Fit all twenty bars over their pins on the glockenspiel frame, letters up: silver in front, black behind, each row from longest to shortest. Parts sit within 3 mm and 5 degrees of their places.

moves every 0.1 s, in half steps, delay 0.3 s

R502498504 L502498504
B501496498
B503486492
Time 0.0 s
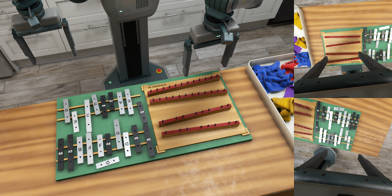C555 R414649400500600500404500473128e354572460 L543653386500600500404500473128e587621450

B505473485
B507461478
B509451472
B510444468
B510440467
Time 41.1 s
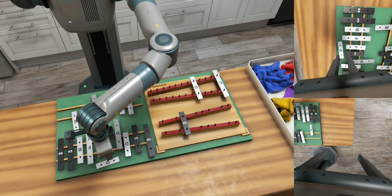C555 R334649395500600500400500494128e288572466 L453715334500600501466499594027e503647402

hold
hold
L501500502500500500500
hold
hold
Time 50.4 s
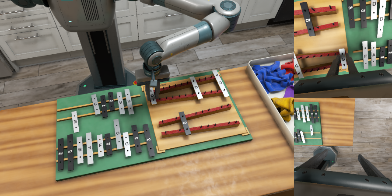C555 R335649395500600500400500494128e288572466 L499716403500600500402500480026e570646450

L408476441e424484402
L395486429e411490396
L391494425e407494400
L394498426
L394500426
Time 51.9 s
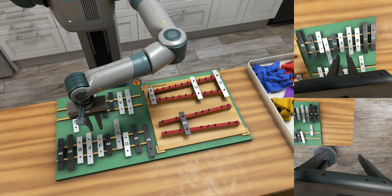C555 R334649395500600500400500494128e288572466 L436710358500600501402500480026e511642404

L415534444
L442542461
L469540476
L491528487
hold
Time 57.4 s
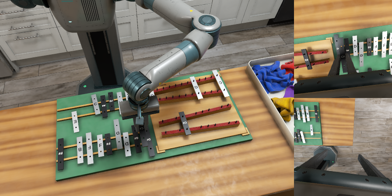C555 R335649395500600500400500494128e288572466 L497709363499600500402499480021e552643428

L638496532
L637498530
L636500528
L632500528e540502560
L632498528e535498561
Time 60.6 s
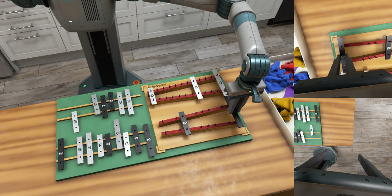C555 R335649395500600500400500494128e288572466 L582712381500600500402500480021e579644467

L496520502
L496522502
L497516504
hold
L499500503
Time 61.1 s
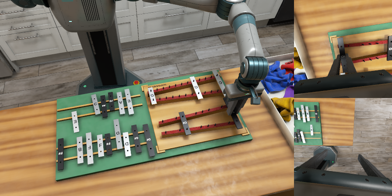C555 R335649395500600500400500494128e288572466 L581716381500600500402500480021e579646467

hold
hold
L498500501499498498514
L498500501499498498507
hold
L499496503500500500500
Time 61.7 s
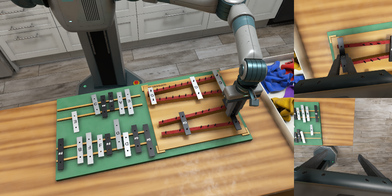C555 R335649395500600500400500494128e288572466 L581718381500600500402500480030e579646467

hold
hold
hold
L497478499
L489458497
L458452489
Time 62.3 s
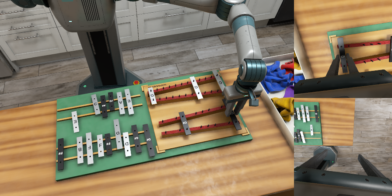C555 R335649395500600500400500494128e288572466 L581718381500600500402500480028e579646467

L422460479
L391476468e478488455
L377488462e474492444
L371496463e471496443
L368496467e468500438
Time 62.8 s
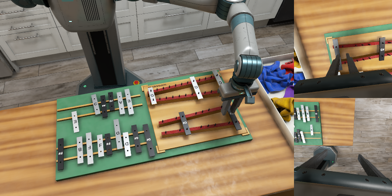C555 R335649395500600500400500494128e288572466 L568710377500600500402500480028e577644463

L366494468e462498434
L366496468e459494433
L367498465
L369498464
L369498464
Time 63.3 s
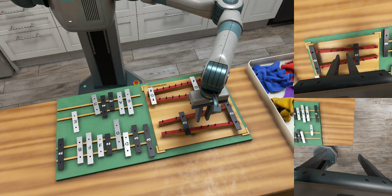C555 R335649395500600500400500494128e288572466 L539710369500600500402500480028e571643450

L370498466
L370496466
L374498469e431500428
Re502500495 L384516472e432504434
L403536477e441514446
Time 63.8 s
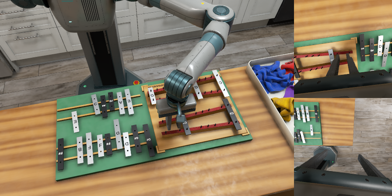C555 R335649395500600500400500494128e288572466 L513710361500600500402500480028e558643434

L436550487
L468546492
L490532499
hold
hold
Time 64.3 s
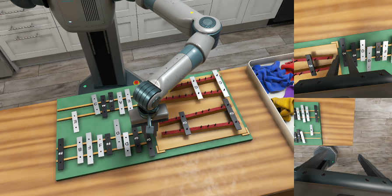C555 R334649395500600500400500494128e288572466 L494717356500600500402501480028e547646423

hold
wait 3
L504500503
hold
hold
hold
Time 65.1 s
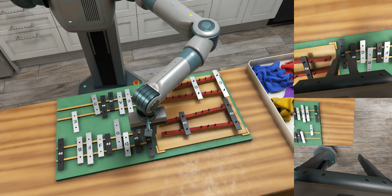C555 R335649395500600500400500494128e288572466 L494719356500600500402500480028e547647423

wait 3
L498508501
L496518502
L496526502
L498524501
L500514500
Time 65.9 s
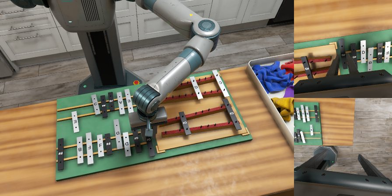C555 R335649395500600500400500494128e288572466 L494721356500600500402500480028e547648423

hold
hold
hold
L499500503500500500472
hold
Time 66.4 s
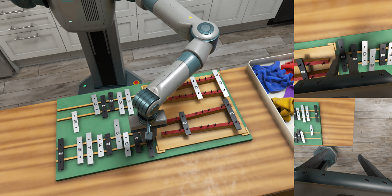C555 R335649395500600500400500494128e288572466 L494724356500600500402500480028e547650423

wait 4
L501480502
L504458503
L513426507
L527412512e518454515
L562424521
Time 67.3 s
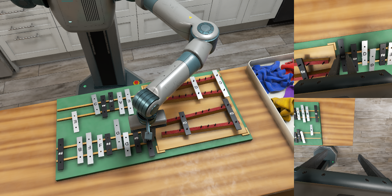C555 R335649395500600500400500494128e288572466 L494722356500600500402500480021e547649423

L593452529
L614480534
L622492536
L626500538e560498568
L626502538
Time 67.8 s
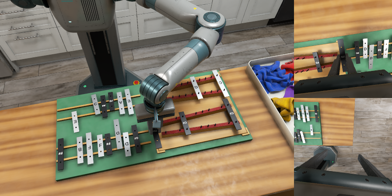C555 R335649395500600500400500494128e288572466 L508708360500600500402500480021e556642431

L623500538
L623500538
L623498538
L625498537
L623496538
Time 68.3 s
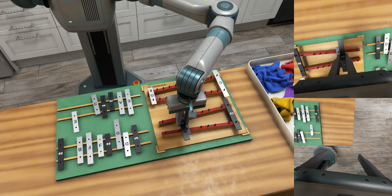C555 R335649395500600500400500494128e288572466 L535709368500600500402500480021e569643447

L621496539e529498557
L613498536e524496548
L604504532
L580512525
L554516516
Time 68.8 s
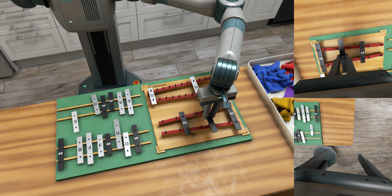C555 R335649395500600500400500494128e288572466 L562709376499600500402499480021e576643461

L527512508
hold
hold
hold
hold
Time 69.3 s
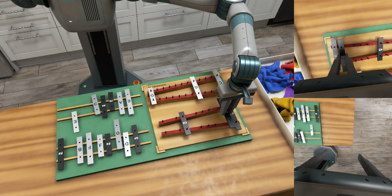C555 R335649395500600500400500494128e288572466 L574712379500600500402500480021e578644465

hold
hold
L496496502
hold
hold
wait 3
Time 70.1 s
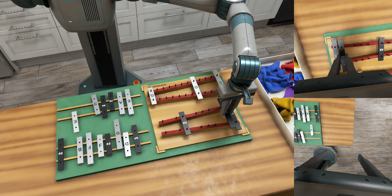C555 R335649395500600500400500494128e288572466 L574712379500600500402500480021e578644465

hold
L499502503
L499506503500502500500
L499512503
L499514503
L499518503
L499516503
L499512503
hold
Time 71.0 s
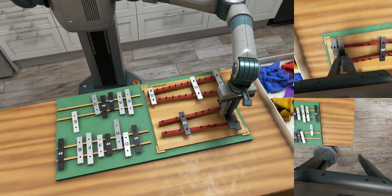C555 R335649395500600500400500494128e288572466 L574715380500600500402500481021e578645465

hold
hold
hold
L499498503500500500514
L499498503500500500507
hold
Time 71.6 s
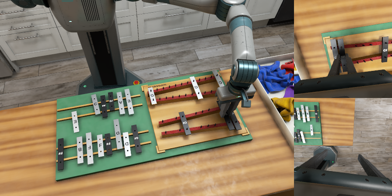C555 R335649395500600500400500494128e288572466 L574716380500600500402500481022e578646465

hold
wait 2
L494478501
L483460498
L447456490
L406468483e485488467
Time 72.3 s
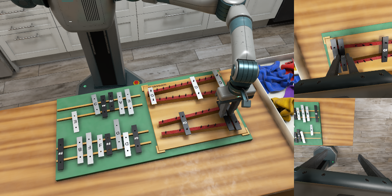C555 R335649395500600500400500494128e288572466 L574716380500600500402500481028e578646465

L377482478e479490457
L366490475500500500500e474492448
L362496473e467500436
L361498471e461498432
L360500474
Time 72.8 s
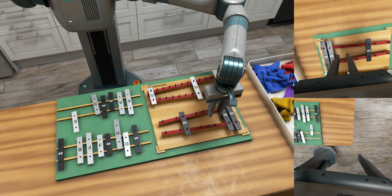C555 R335649395500600500400500494128e288572466 L552710375500600500402500480028e575643459

L359498475
L360496474
L362496473
L365496473e438498424
Re501498493 L368496474e431494424
